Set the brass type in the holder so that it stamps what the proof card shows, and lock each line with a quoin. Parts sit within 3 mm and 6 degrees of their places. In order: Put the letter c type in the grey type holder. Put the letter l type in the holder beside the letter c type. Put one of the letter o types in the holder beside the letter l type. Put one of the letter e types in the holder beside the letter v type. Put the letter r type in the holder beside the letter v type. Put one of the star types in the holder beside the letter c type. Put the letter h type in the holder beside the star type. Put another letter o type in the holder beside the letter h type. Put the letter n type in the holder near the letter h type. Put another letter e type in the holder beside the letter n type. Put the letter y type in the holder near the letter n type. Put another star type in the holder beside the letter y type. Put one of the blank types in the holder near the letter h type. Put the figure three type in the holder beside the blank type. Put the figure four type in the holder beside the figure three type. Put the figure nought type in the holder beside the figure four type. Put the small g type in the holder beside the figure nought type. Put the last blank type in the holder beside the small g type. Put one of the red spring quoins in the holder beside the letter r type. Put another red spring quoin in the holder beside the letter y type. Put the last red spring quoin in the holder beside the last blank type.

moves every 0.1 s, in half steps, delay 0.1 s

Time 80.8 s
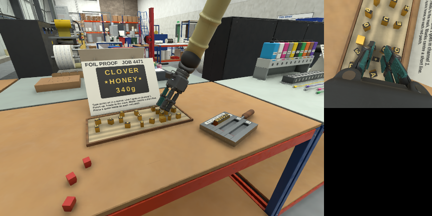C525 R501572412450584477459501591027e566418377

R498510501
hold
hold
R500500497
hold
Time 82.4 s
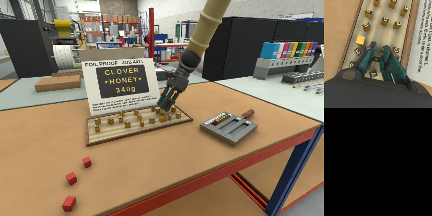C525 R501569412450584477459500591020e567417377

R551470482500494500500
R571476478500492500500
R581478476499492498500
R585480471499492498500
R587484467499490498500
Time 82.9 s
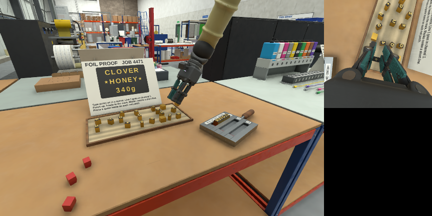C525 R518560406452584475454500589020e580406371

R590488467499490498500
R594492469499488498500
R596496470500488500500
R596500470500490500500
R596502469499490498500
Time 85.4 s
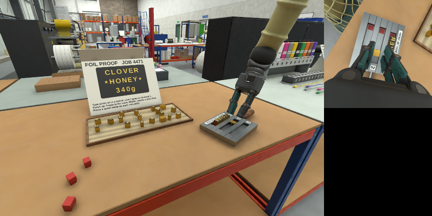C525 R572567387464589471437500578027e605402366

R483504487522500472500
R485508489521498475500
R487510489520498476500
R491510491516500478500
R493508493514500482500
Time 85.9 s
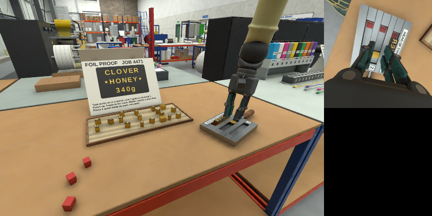C525 R568569384490599492437500577027e575395360

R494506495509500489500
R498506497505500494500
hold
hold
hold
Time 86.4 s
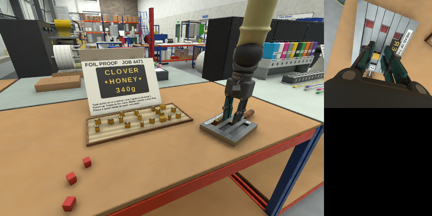C525 R567571383497600498437500578027e568395359

hold
hold
R499502498
R499506498502500499500
R499510498
R499512498
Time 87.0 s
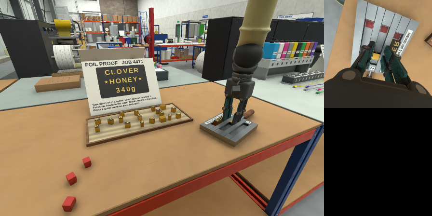C525 R567572383498600498437500577027e568396360

R499512498
R500510500
R499506498
R499504498
R499504498
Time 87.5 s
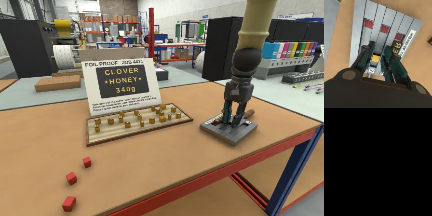C525 R567574383498600498437500577027e568398362

hold
hold
hold
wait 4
R500500500500500500486
hold
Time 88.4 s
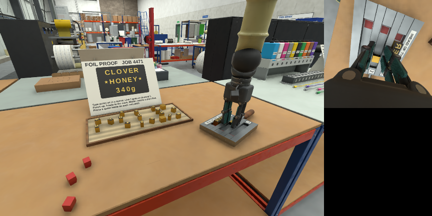C525 R567575383498600498437500577027e568399362

hold
hold
R502502496500500500497
hold
R500502497
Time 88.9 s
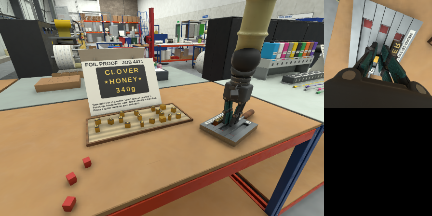C525 R567574383498600499436499577013e568398362

R502498496494502505500
R505496496490502510500
R506496498486500515503
R507494500486500518500
R500500500503500498500
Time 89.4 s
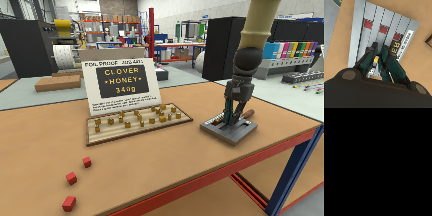C525 R567574384490599492436500577016e580399364

R496502498507500490497
hold
hold
hold
R504494502
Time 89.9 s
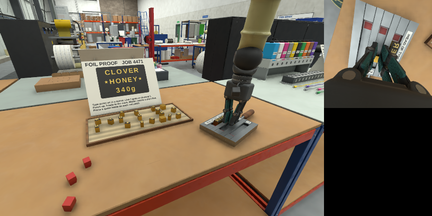C525 R566573383493600494436500577013e575398363

R500488503
R496488498
hold
R502500499
hold
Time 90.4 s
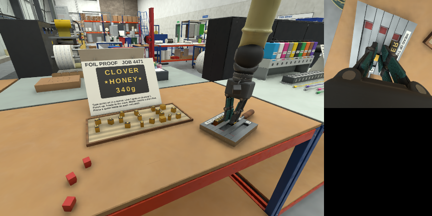C525 R567572383492600494436500577013e574397362

hold
hold
R498498497
R499498498
hold
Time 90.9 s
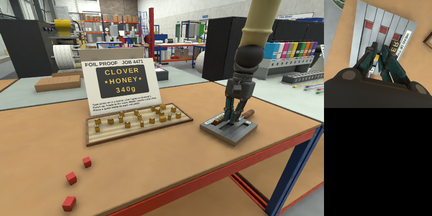C525 R567572383492600494436500577013e574397362

hold
hold
R499482498498500504517
R500468500493498507500
R503472498491486509500
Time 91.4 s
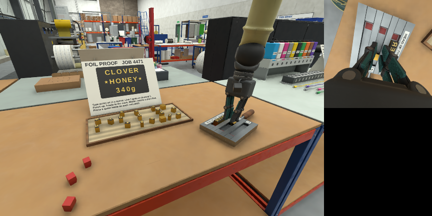C525 R567569383490599492436500577023e575396361

R503486498491474509500
R504494499491470509500
R506498501491470509500
R504498499492468506500
R503496498492468506500
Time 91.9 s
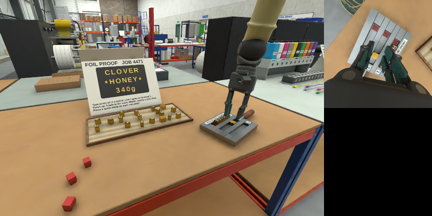C525 R568566383486597480418500557030e584395361

R502496499489468505500
R504498499489468505500
R506500501491470504500
R506500501490470503500
R504498499490468503500
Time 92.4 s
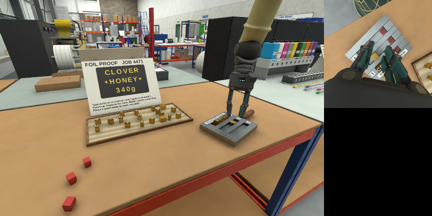C525 R570566383490594467405500530030e585398363

R503496500490468503500
R504498502488468501500
R504498502488468501500
R503498500488470501500
R503498500490470500500
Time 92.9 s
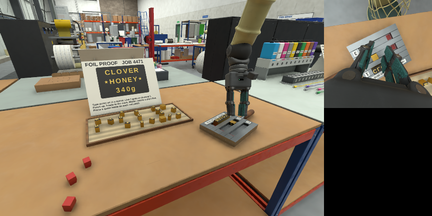C525 R571565384500590456400500500030e582401366

R503498500489468498500
R501498502489468498500
R500498503489470498500
R502500503490470497500
R502500503495468496500
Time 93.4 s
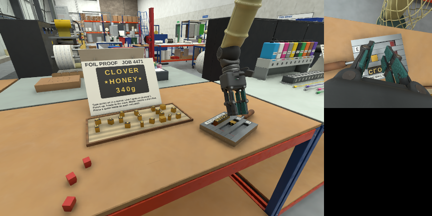C525 R572565385515585449404500471030e574405369

R500500500499468498500
R499502498500468500500
R502504499500468500500
R503506500500468500500
R501508502500472500500
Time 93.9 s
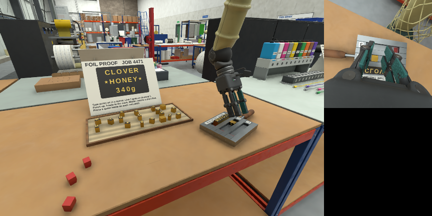C525 R572566385530584455418500443030e565405368

R500508503502482499500
R501508502
hold
hold
hold
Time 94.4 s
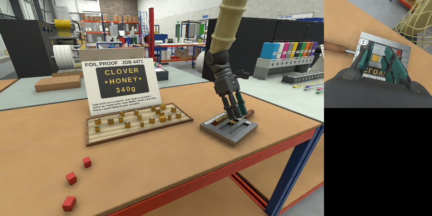C525 R572568385534584458423500437030e562406368

hold
R499500498
R499504498
R499508498
R499510498
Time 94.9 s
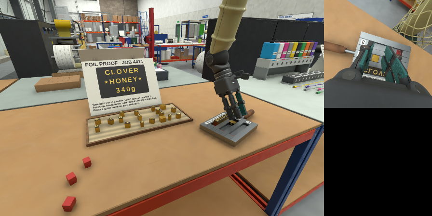C525 R572568385534584458422500437030e562407368

R498512497
R499512498
R499510498
R499510498
R500510497
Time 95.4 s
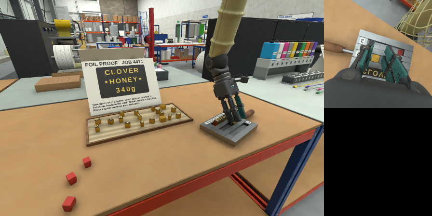C525 R572572385534584458422500437030e561410370

R502508499
R500506500
R499506498
R499506498
R499504498
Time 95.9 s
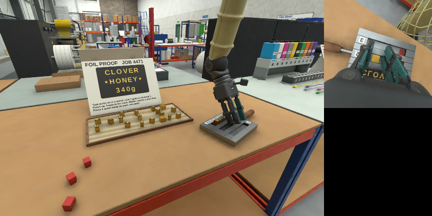C525 R572574385534584458422500437030e560411371

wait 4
R500500500
hold
R500500500
R500500500
hold
hold
R500500500500500500485
hold
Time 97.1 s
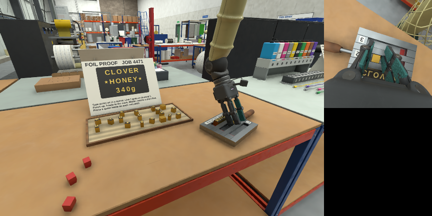C525 R572575385534584458422500437028e560412371

hold
hold
R499498498
R499494498
R500492500500500500490
R500490500
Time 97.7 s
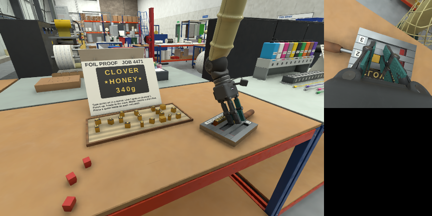C525 R572574385534584458422500437022e560411371

R499488498
R499486498
R500486500
R502490496
R506494491
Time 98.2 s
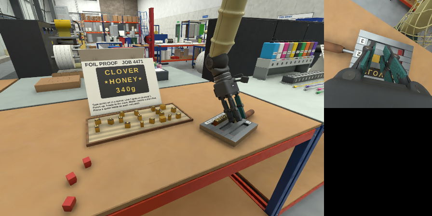C525 R572571385534584458422500437022e561409369

R509496489
R511498487
R509500486
R507500490
R505502494
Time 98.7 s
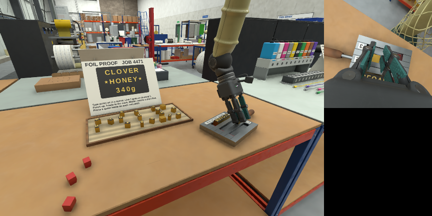C525 R575571381534584458422500437022e562407369

R502502496
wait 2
R499500498
R500502497
R500504497
R502506499
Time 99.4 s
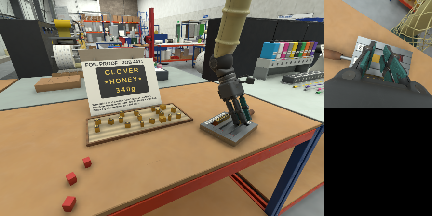C525 R575571381534584458422500437022e562408369

hold
R500500500
hold
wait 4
R499500498500500500515
R499500498500500500507
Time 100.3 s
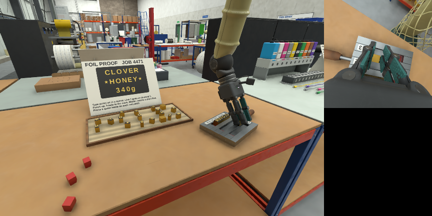C525 R576572381534584458422500437022e562408369

hold
hold
R500498500
R500492500
R502484499
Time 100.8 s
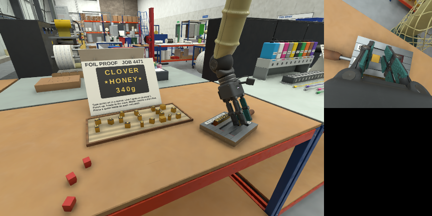C525 R576572381534584458422500437029e562408369

R500474497
R500468497500502500500
R500472497502512503500
R499482498506524505500
R499492496509530506500
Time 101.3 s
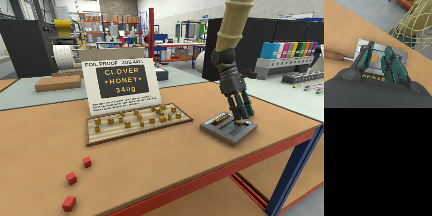C525 R576565380530585458419500442029e567402365

R498498494511530505500
R498500494511532505500
R498500494512532506500
R499500496512532506500
R498502497512532503500
